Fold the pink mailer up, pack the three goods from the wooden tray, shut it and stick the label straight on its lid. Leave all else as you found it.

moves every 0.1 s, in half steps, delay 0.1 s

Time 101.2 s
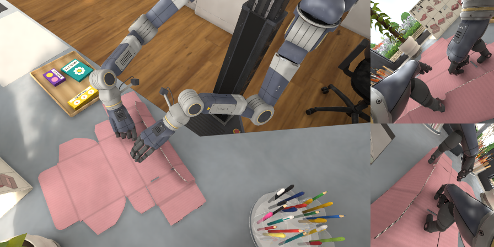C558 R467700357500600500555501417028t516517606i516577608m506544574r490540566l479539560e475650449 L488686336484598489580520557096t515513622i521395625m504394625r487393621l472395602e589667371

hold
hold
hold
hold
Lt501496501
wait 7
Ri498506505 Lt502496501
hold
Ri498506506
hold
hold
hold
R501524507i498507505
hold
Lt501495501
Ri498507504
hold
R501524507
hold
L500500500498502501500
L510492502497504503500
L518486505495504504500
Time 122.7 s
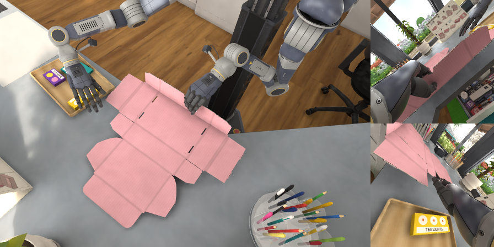C558 R427691391510598485551482416029t556604574i527643597m504654602r482645597l460623585e466644464 L525668373476594477572533561000t517456621i522442626m508446626r487434619l472414610e619674411

R510516499498510501500 L509486489503510497500
R510514499500510500500 L509486486502510499500
R510514499500510500500 L508486485502510499500
R510514499497510500500 L508486485503510497500
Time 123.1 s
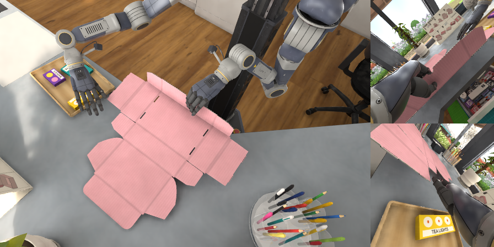C558 R429695390508598483543481412029t556604574i527643597m504654602r482645597l460623585e469648467 L527664369476595482578530555000t518456621i522442626m508447626r487434619l472414610e616674410

R509514498497508500500 L508486485503512497500
R504514499500508500500 L508486488504512499500
L509486489504510499500
R504500502 L509484489502510499500
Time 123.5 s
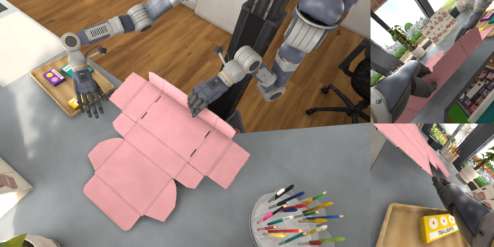C558 R429698390508598482539481410029t556604574i527643597m504654602r482645597l460623585e472651468 L528662367476596486582528549000t518455621i522441626m508447626r487434619l472414610e613675405

L509486486502510499500
L511488488503510497500
L508492491502506499500
L503496497
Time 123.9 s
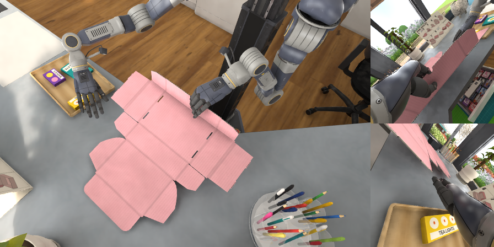C558 R429698390508598482539481410029t556604574i527643597m504654602r482645597l460623585e472651469 L529659364477597489586526544000t518455621i522441626m508448626r487434619l472414610e610676400

hold
hold
hold
R511500491500498500500 L513500499500498500500
R520500483500496500500 L526502499500496500500
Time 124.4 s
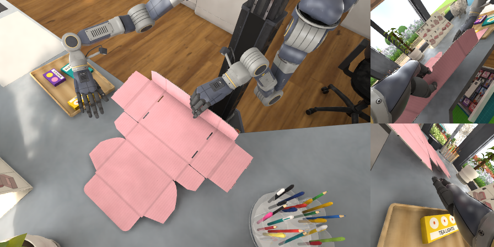C558 R430698389508598482539481410029t556604574i527643597m504654602r482645597l460623585e472651468 L530659364477597489586526544000t518455621i522441626m508447626r487434619l472414610e610675401

R521500482500494500500 L531502496500494500500
R517502483500494500500 L532502494498494501500
R515504481501494502500 L530502492498494501500
R517504480500494503500 L532504494500494500500
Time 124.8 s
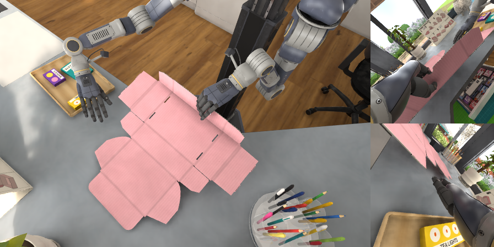C558 R434699385509598483543481412029t556604574i527643597m504654602r482645597l460623585e472651465 L536660363477596487584527548000t518455621i522441626m508447626r487434619l472414610e613675410

R517504480500494500500 L530502495500494500500
R515504481500494500500 L529500496500494500500
R515506481500494500500 L529502496500494500500
R517508483500494500500 L526502496
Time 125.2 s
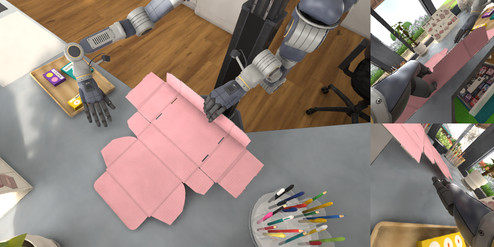C558 R437700381509598484548481414029t556604574i527643597m504654602r482645597l460623585e472651462 L543661362477596486581527552000t518455621i522442626m508447626r487434619l472414610e616673418

R517510483 L516500497500496500500
R514510485498496501500e498494489
R509506492
R504500499500498500500
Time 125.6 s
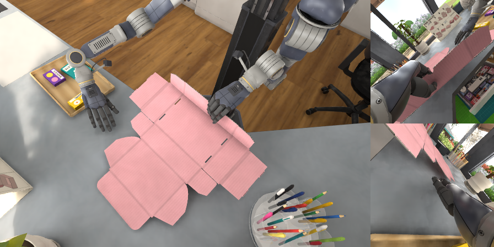C558 R439703378509598484550481416029t556604574i527643597m504654602r482645597l460623585e472650460 L544661361477596486581527553000t518455621i522442626m508446626r487434619l472414610e616672420

hold
hold
hold
L503500500500500503500
R506498489
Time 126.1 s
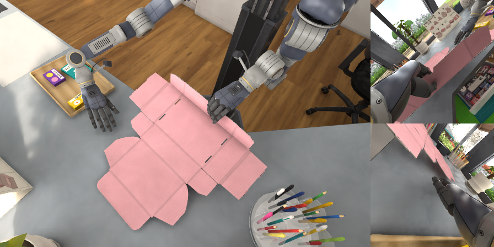C558 R440703378510598484551481416029t556604574i527643597m504654602r482645597l460623585e472650460 L544661361477596486581527553000t518455621i522442626m508446626r487434619l472414610e617671421

R516500470
R524504458 L503498500
R527504452
R527504452500498500500
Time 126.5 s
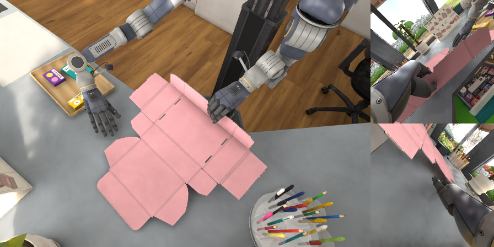C558 R444704369510598484551481416029t556604574i527643597m504654602r482645597l460623585e473649454 L544661361477596486580528553000t518455621i522442626m508446626r487434619l472414610e617671422

R526504453
R527502455
R531500457497500500500
R531498457 L501508504498500501500
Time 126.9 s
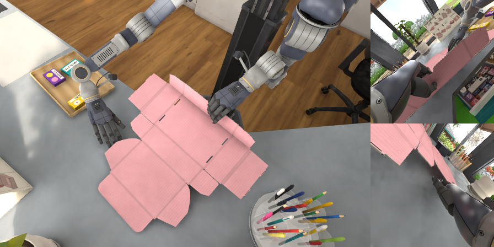C558 R450705359510598484552481417029t556604574i527643597m504654602r482645597l460623585e474648447 L544661361477596485580528553000t518455621i522441626m508447626r487434619l472414610e617671422

R528498456497500500500 L502526509494500505500
R521498466496500501500 L505538512491500508500
R511498485494498502500 L506540510491500508500e533448586
R502496496493498504500 L504540507491500508500
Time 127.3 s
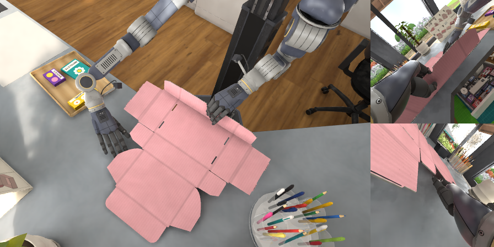C558 R454704352510598482552479417029t556604574i527643597m504653602r482645597l460623585e476648442 L544667363473594481579533551000t518455621i522441626m508448626r487434619l472414610e624662438

R499494498493496504500 L501540507491500511500
R499494498493496504500 L502538509491500511500
R500494497493496504500 L505540509489500509500
R500494497493498504500 L507540508489500509500
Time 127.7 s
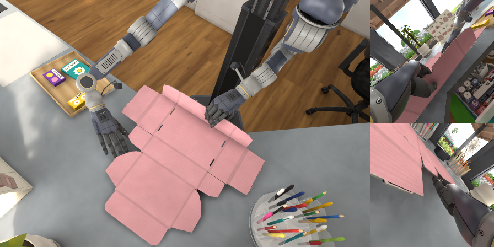C558 R453704351508597477555476420029t555604574i527643597m504653602r482645597l460623585e476648443 L544676364466591475577542549000t519455621i522441626m508448626r487434619l472414610e633653447

R500492497491498505500 L508538506489500509500
R500492497491496505500 L505536506488500511500
R499494498493496504500e494496502 L504538507488500511500
R499494498493496504500 L505540506489500509500
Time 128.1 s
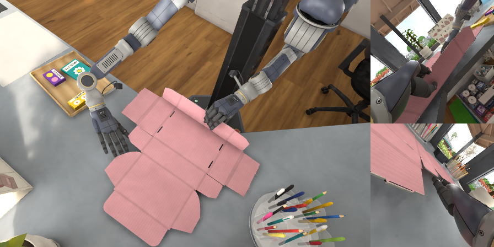C558 R453702350505596471557473423029t555604574i527643597m504653602r482645597l460623585e476649444 L545684365459585468573552545000t519455621i522441626m508448626r487434619l472414610e645649443

R499494498493496504500 L507540505489498509500
R500494497495498504500 L507532505491498508500
L503516503495500504500
hold
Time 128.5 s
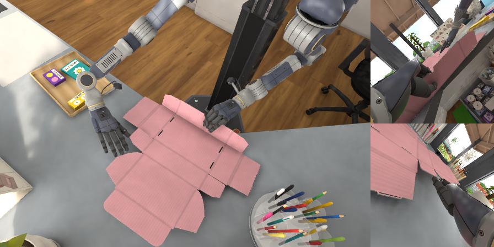C558 R452701349503595468560472425029t555604574i527643597m504653602r482645597l460623585e476649445 L546692365454580461569560541000t519455621i522441626m508448626r487434619l472414610e652648435

L501502502
hold
R494498511502502499500
R480500526506504495500
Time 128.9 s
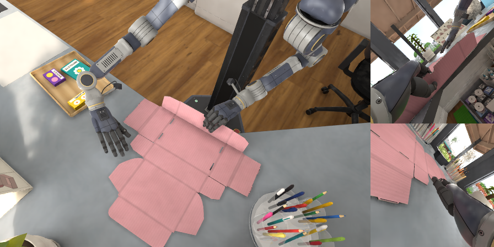C558 R451702350503595468559472424029t555604574i527643597m504653602r482645597l460623585e475649445 L546692365454580461569559541000t519455621i522440626m508448626r487434619l472414610e652648435

R469502535510506494500 L501492502503502497500
R468500536512506495500 L498478501506506495500
R469500538512506495500 L497464503508508493500
R469502538510506494500 L498462501508508493500
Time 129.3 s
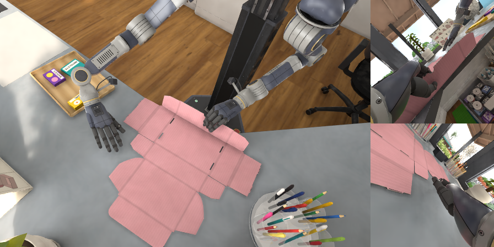C558 R445702358507597476555476420029t555604574i527643597m504653602r482645597l460623585e473647447 L546688366456583466573555541000t519455621i522440626m508448626r487434619l472414610e650648437

R466502538510506494500 L497462503506508492500
R467502535513508494500 L497462503506508492500
R477502528510506496500 L497464503508508493500e468518509
R491498514504502499500 L496466501508508493500
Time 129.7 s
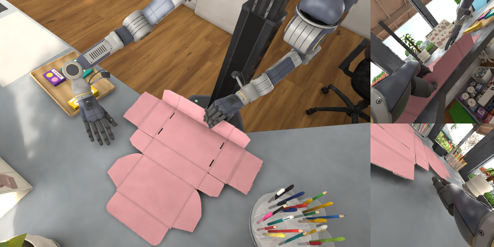C558 R438703365510598483549480415029t555604574i527643597m504653602r482645597l460623585e470643447 L545680367459587473578548539000t519455621i522440626m507448625r487434619l472414610e645651440

L496464501506508492500
L498462501506508492500
L500462500506508492500
L500462500508508491500
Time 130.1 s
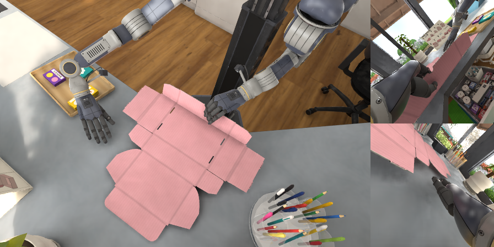C558 R437703366510598484549481415029t555604574i527643597m504653602r482645597l460623585e470643447 L544672367464591480583542536000t519455621i522440626m507449625r487434619l472414610e638658437

L497462503509508492500
L495464504508508493500
L495466504506508492500
L495466504506508492500
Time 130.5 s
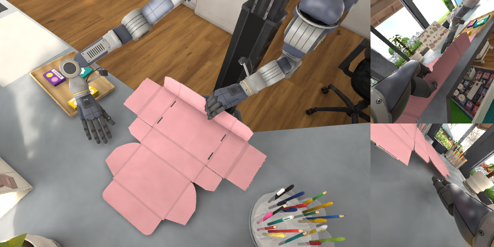C558 R437703366510598484549481415029t555604574i527643597m504653602r482645597l460623585e470643447 L543664367468594487588534533000t519455621i522440626m507449625r487434619l472414610e628667426

L497474503505508493500
L498488501
L501496502502500499500
hold
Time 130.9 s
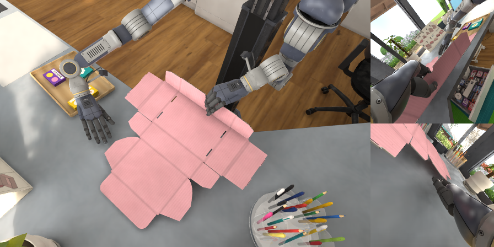C558 R437703366510598484549481415029t555604574i527643597m504653602r482645597l460623585e470643447 L542661368471595490590531531000t519455621i522440626m507449625r487434619l472414610e622671419

hold
R515500492
R529502485
R535502482500498500500
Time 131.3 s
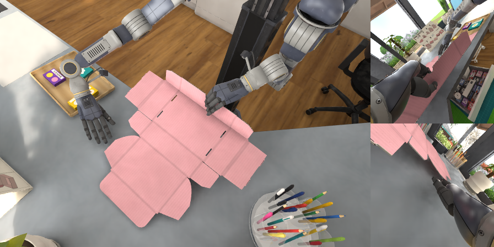C558 R439703364510598484549481415029t555604574i527643597m504653602r482645597l460623585e471645447 L543661368471595490590531532000t519455621i522440626m507449625r487434619l472414610e622671419

R532502482
R531500481
R530500479498498501500
R529500475e503498492
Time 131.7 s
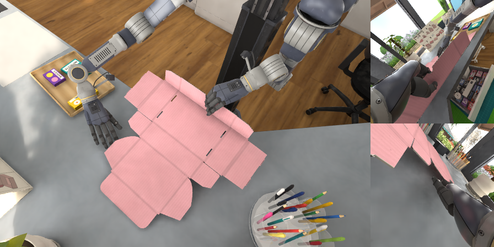C558 R446704360510598484550481416029t555604574i527643597m504653602r482645597l460623585e473647447 L543661368471595490590531532000t519455621i522440626m507449625r487434619l472414610e622671419

R529500475
R526500475499498498500
R524502473
R523500472
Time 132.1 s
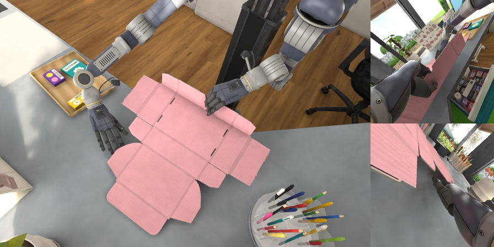C558 R452705354511598483551480416029t555604574i527643597m504653602r482645597l460623585e474647443 L543661368471595490590530532000t520455621i522439626m507450625r487434619l472414610e622671419

R520498477497500500500 L501500502500502500500
R508496491493500501500 L500504503500504503500
R497494505489500502500 L498508501498506507500
R491492514487498503500 L500512503498506507500
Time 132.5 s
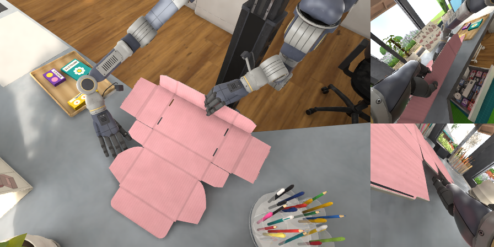C558 R454705350511597480551477417029t555604574i527643597m504653602r482645597l460623585e475648443 L542662368470595491590532530000t521455621i521439626m507451624r487434619l472414610e624670421

R492492515487498503500 L500512503497506505500
R492492515487500503500 L501512502497506505500
R493494514487500503500 L503514500498506507500m498508495
R493492514487500503500 L501514502498506507500
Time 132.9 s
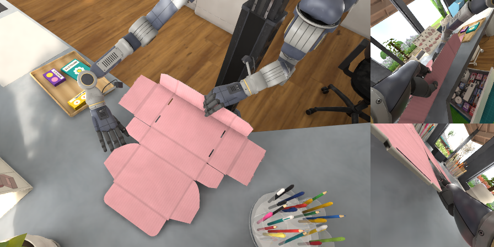C558 R452703353508595470552471420029t555604574i527643597m504653602r482645597l460623585e477651448 L542664368465593490590537526000t521455621i522439626m507451624r487434619l472414610e627667426

R495494512489500502500 L501514502498506507500
R495494512489500502500 L501514504498506507500
R493496514489500502500 L501512504497504505500
R495496510493500504500r501501499 L503506503
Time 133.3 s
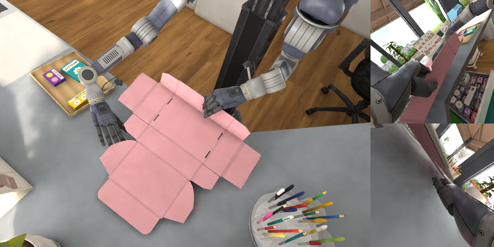C558 R450702355506592462553464423029t555604574i527643597m504653602r482644598l460623585e478654452 L542668368459591491588542522000t521454621i521438626m505452624r487434619l472414610e630665430

L501502502498502501500
hold
hold
hold
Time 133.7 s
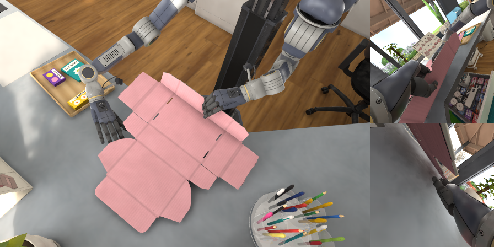C558 R450702356505591460553464424029t555604574i527643597m504653602r483645597l460623585e478655453 L541668368458590490588543520000t521454621i521438626m505452624r487434619l472414610e630665431

hold
L503498503
hold
hold
hold
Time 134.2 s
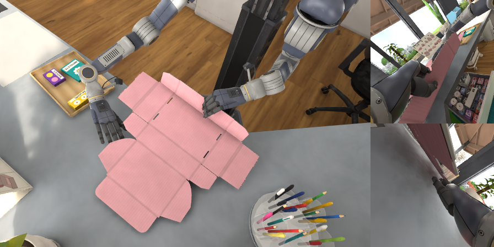C558 R450702356505592460553464424029t555604574i527643597m504653602r483645597l460623585e478655453 L542668369458590490588543520000t521454621i521438626m505452624r487434619l472414610e630664431

R496498501498498501500r499500500
R490498504 L501498502
R487498506498498501500
R487498506497498503500 L501500502
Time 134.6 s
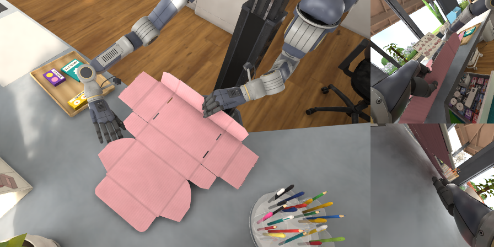C558 R447702357505591459555463425029t555604574i527643597m504653602r483645598l460623585e477653452 L541668369458590490588543520000t521454621i521438626m505452624r487434619l472414610e630664431

R487498506r499501499 L501510502500500503500
R486498505497500503500 L503520503500500506500
R486498505498500504500 L503524500498500504500
R486496505498498504500r499501499 L503524500498500504500
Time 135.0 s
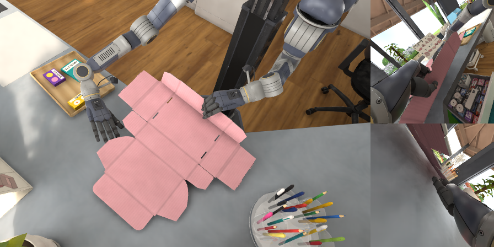C558 R444702357503591458556463426029t555604574i527643597m504653602r482645597l460623585e476652451 L541672369456589490587545520000t521454621i521438626m505452624r487434619l472414610e632662433

R486498505497498503500 L501524502498500507500
R488500505497498503500r500500499 L503524503
Rr501500500 L503522503498500504500
R498498501r501499501 L503522503498500507500
